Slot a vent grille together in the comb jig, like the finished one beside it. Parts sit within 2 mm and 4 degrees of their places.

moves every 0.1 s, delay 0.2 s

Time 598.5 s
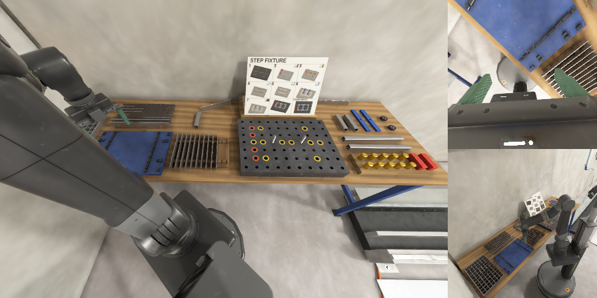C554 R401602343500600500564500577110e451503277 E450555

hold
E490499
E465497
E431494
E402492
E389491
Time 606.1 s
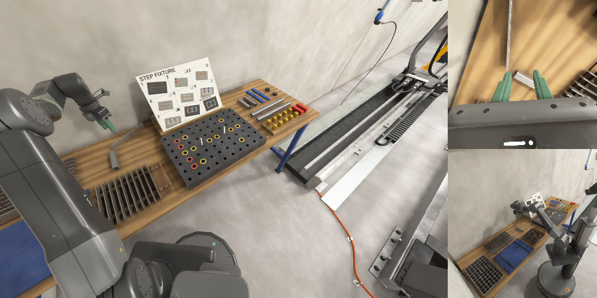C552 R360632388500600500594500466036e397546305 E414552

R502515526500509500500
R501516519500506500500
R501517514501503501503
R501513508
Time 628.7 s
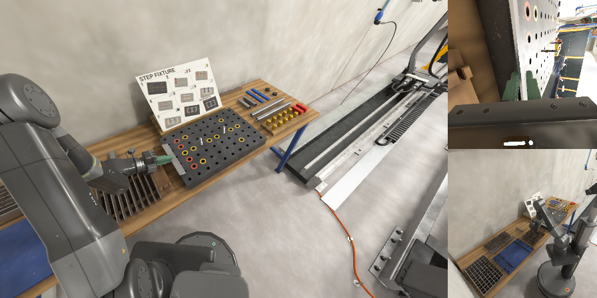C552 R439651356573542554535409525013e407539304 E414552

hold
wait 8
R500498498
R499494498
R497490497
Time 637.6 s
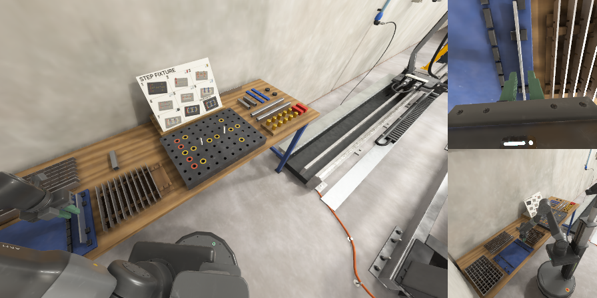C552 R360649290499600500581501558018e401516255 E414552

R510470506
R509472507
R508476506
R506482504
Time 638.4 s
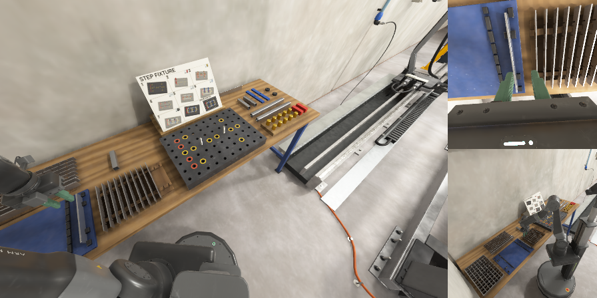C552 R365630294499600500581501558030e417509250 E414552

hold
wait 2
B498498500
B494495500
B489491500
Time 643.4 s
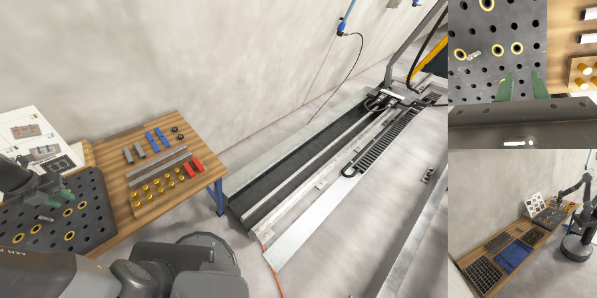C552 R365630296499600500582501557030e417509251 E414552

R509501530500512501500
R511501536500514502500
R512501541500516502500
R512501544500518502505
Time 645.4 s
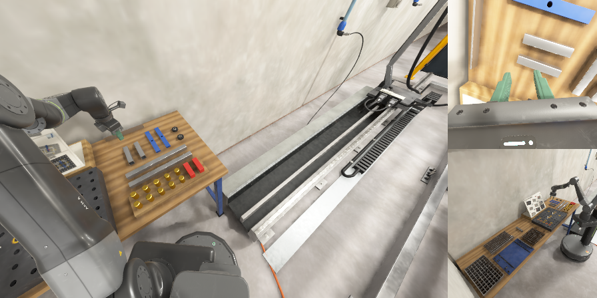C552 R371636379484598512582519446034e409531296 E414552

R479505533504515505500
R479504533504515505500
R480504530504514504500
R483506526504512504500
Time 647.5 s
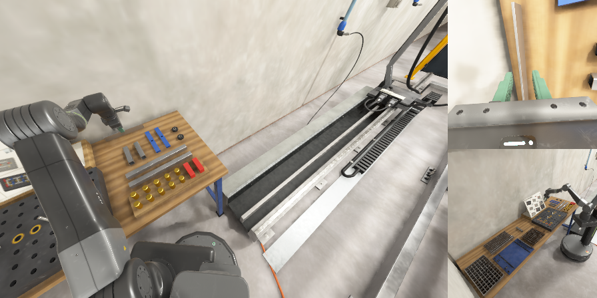C552 R353653409480594528553534422033e396559314 E414552

R499507501
R499507501
R499507502
R499506502
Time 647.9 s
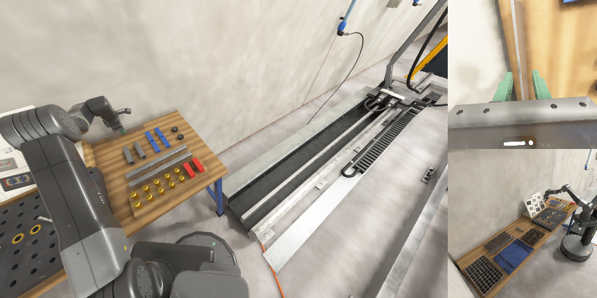C552 R351657410480594528553534423033e394563315 E414552

R499506501
R500506501
R500505501
R500502500
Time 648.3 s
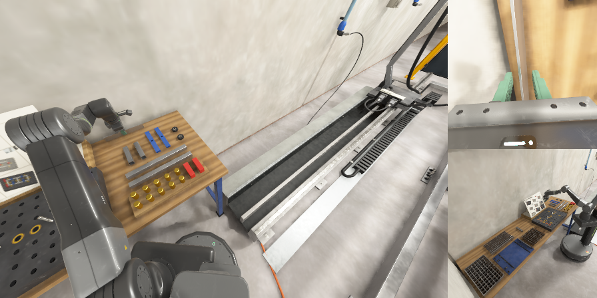C552 R351660411480594528553535423033e394566316 E414552

hold
hold
hold
hold
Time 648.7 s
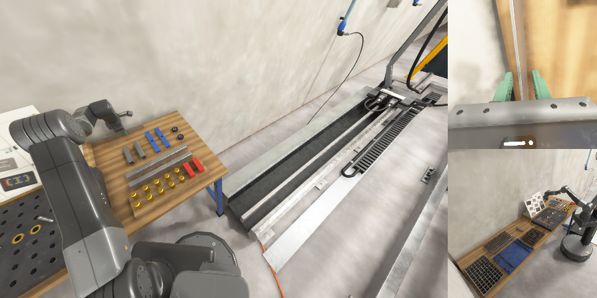C552 R350662412480594528553534423033e393567317 E414552

R501499499500500500487
hold
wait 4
R501498499500500500490
hold
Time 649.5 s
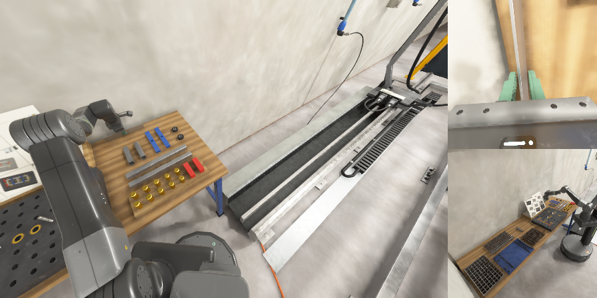C552 R350662412481594528553534423020e393567317 E414552

hold
R501499499500500500490
hold
hold
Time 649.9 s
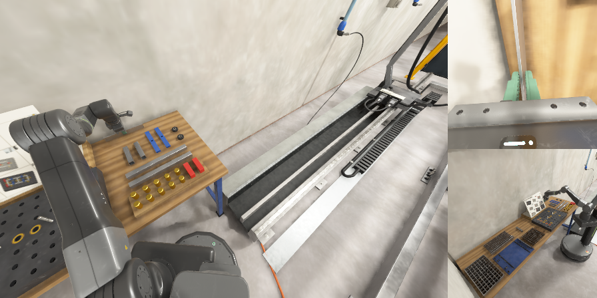C552 R350662412481594528553534422010e393567317 E414552

hold
hold
hold
hold
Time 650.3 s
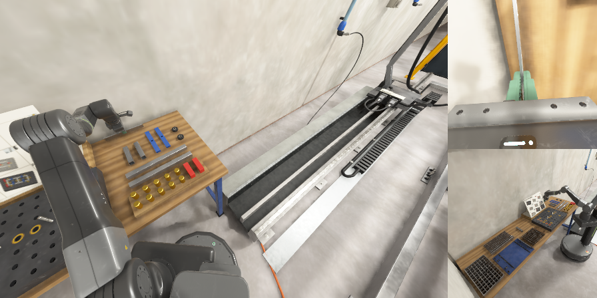C552 R350662412481594528553534422004e393568317 E414552

hold
R501497498
R502494497
R503488496
R504481494
R505477492
R506476491500499500500
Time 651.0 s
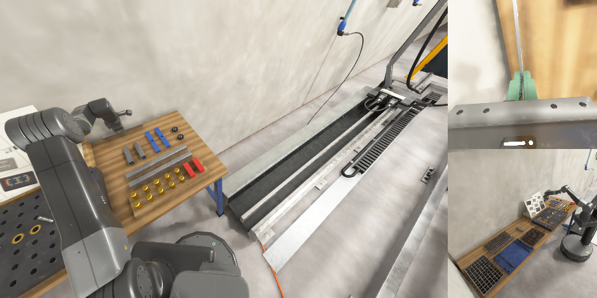C552 R351659411481594528553534422004e394565316 E414552

R507477490500498499500
R509479488499497499500
R511480482498495499500
R515481477498493498500
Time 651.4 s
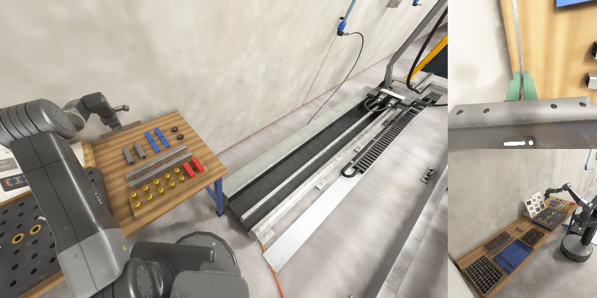C552 R353650407481594528555534424004e396557313 E414552

R519482470497490496500
R523484464496487495500
R525485460495484494500
R525486457495483494500
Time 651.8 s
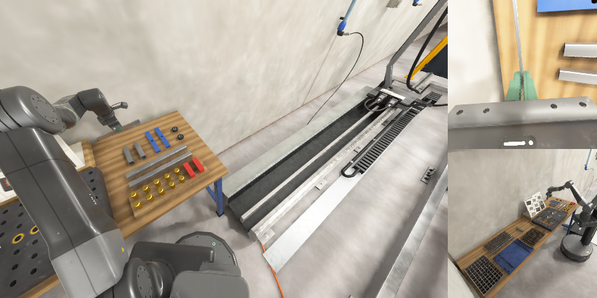C552 R360643397482596522565529430004e401546307 E414552

R522486456495483494500
R519487457496484495500
R516488456496483495500
R513489455497483495500
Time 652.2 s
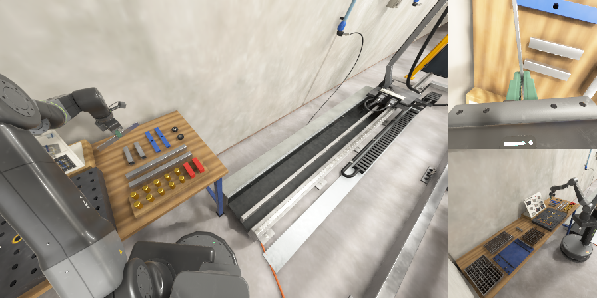C552 R369638381485598513581520444004e407534298 E414552

R510491455497483495500
R506493455497482496500
R502494455498482497500
R499494454499482497500
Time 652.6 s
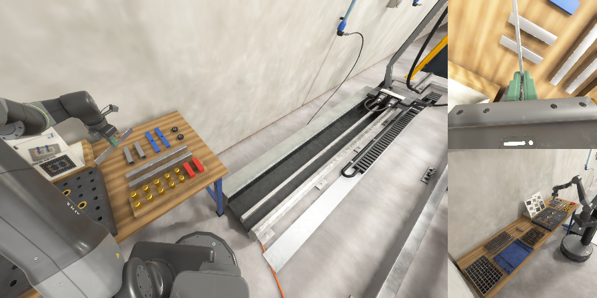C552 R375633361490599505594511469004e411525287 E414552

R496495453499482497500
R492496454499482498500
R490496454500482498500
R489497454500482498500
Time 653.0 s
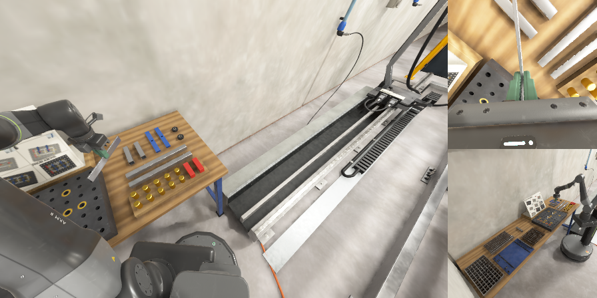C552 R374631341494600501600506495004e413518276 E414552

R489497455500483498500
R488498455500483499500
R488498455500482499500
R489497455500482499500
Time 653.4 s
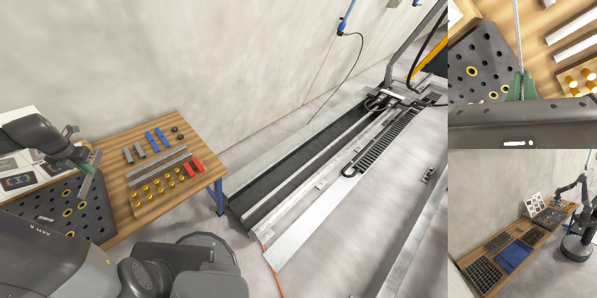C552 R369630322496600500598503521004e414513265 E414552

R490497457499483499500
R490498460499484499500
R491499465500486499500
R493498472500489499500
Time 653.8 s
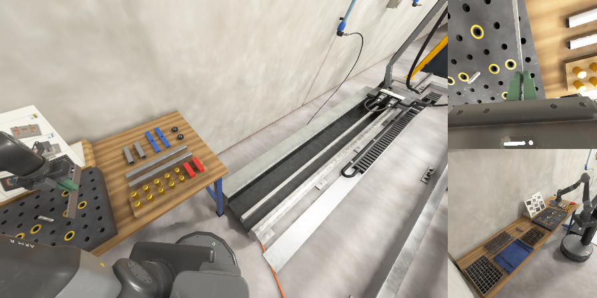C552 R365630304498600500589502546004e415511256 E414552

R496498480500492499500
R497499487500495500500
R499500492
R500499497499499500500
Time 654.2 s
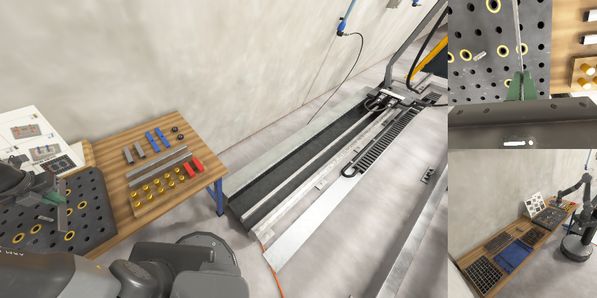C552 R362629294500600500582500558004e416509250 E414552

hold
R500499500500500500500
hold
hold
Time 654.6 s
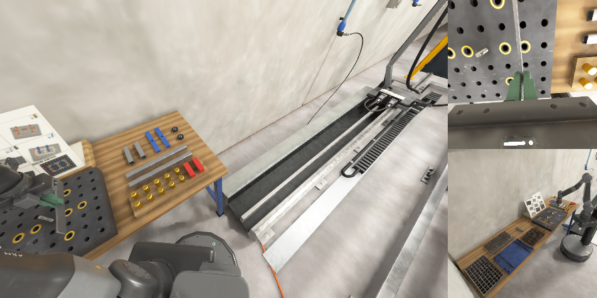C552 R361629292500600499580501560004e416509249 E414552

E508500
E530501
E563503
E596505
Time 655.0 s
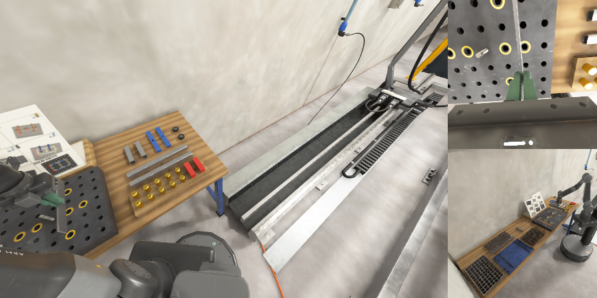C552 R362629294500600499581501559004e416509251 E415552

E622507
E636507
E634507
E617506
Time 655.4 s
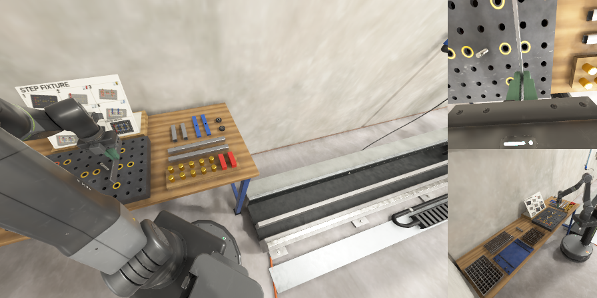C553 R398629346499600500598501522004e431509284 E438553

E587504
hold
hold
hold
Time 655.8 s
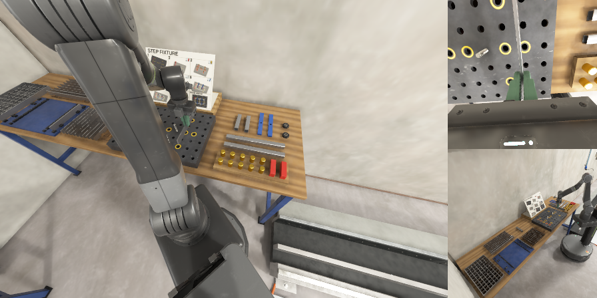C554 R463629382499600500597501474004e463508313 E466554

hold
hold
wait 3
B502502500
B505504500
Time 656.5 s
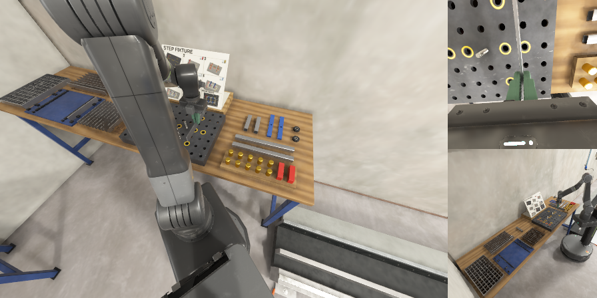C554 R470629384499600500595501470004e467508315 E468554

B509507500
B513510500
B516513500
B519516500
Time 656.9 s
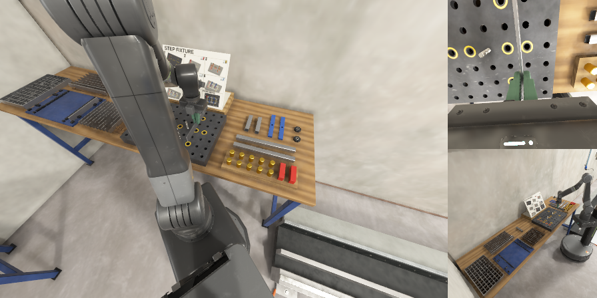C554 R470628384499600500595501470004e467508315 E468554

B522518500
B526521500
B529523500
B532526500
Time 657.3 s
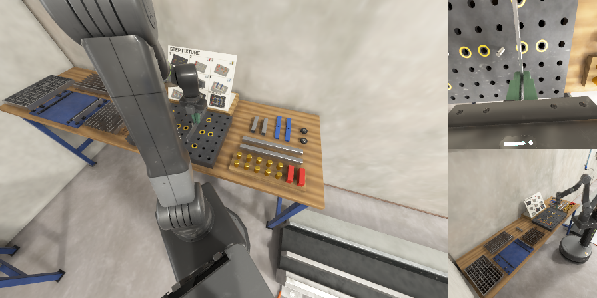C554 R470628384499600500595501470004e467508315 E468554

B534528500
B537530500
B540532500
B543535500
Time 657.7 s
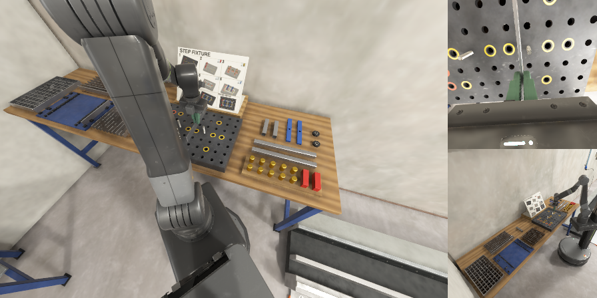C554 R470629384499600500595501470004e467508315 E468554

B545537500
B547538500
B549539500
B551541500
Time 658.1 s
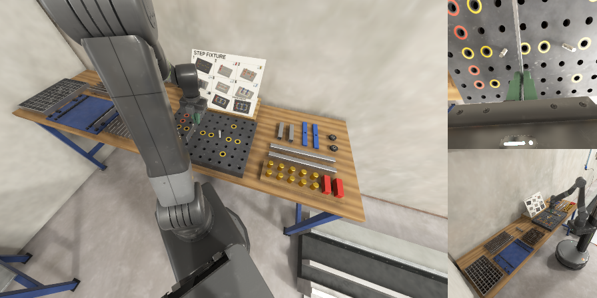C554 R470629384499600500595501470004e467508315 E468554

B553543500
B554544500
B555545500
B557546500
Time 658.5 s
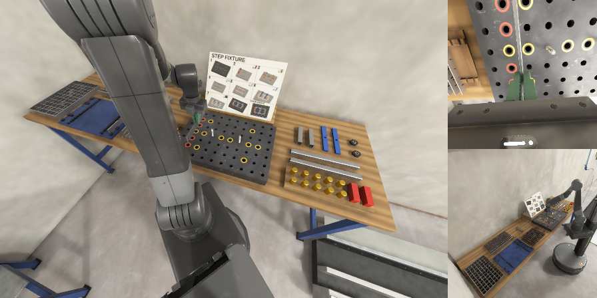C554 R470629384499600500595501470004e467508315 E468554

B558547500
B559548500
B559548500
B559549500
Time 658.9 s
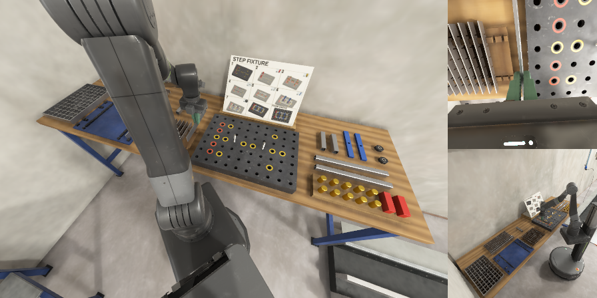C554 R470629384499600500595501470004e467508315 E468554

B559549500
B560548500
B560548500
B559548500
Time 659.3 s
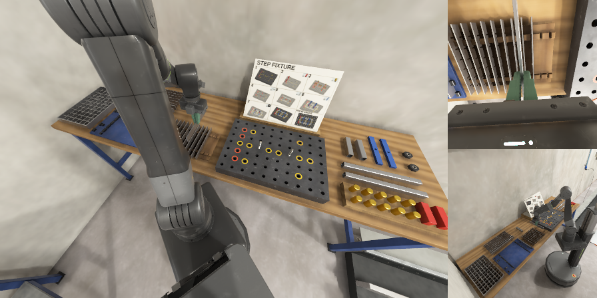C554 R470629384499600500595501470004e467508315 E468554

B558548500
B558547500
B557546500
B555545500
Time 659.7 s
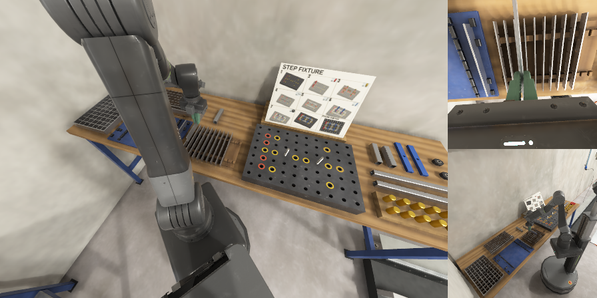C554 R470629384499600500595501470004e467508315 E468554

B554544500
B553542500
B551541500
B548540500
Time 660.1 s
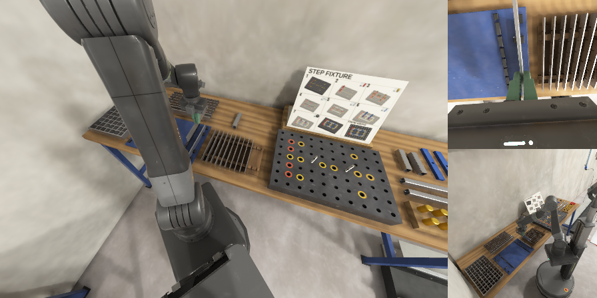C554 R470629384499600500595501470004e467508315 E468554

B546538500
B545536500
B542534500
B539532500
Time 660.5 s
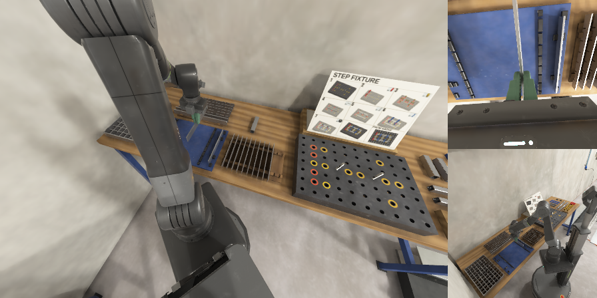C554 R470629384499600500595501470004e468508315 E468554

B537530500
B535527500
B531525500
B528523500
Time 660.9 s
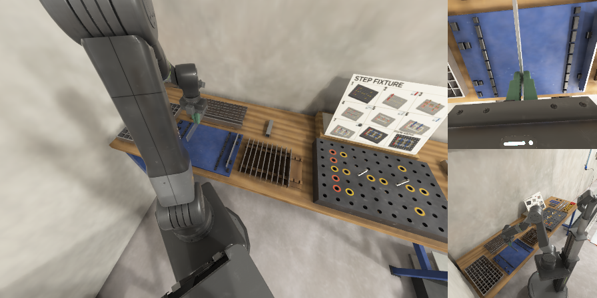C554 R470629384499600500595501470004e467508315 E468554

R501499498 B525521500
B522518500
B518515500
B515512500
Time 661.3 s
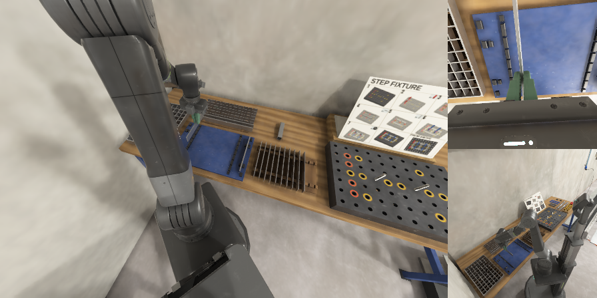C554 R470629384499600500595501470004e468508315 E468554

B512509500
B509507500
B505504500
hold
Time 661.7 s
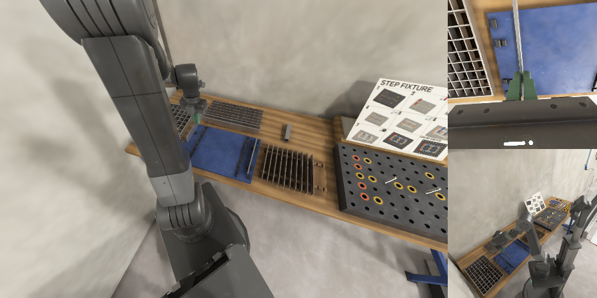C554 R471629384499600500595501470004e468508315 E468554

hold
hold
hold
R498502499
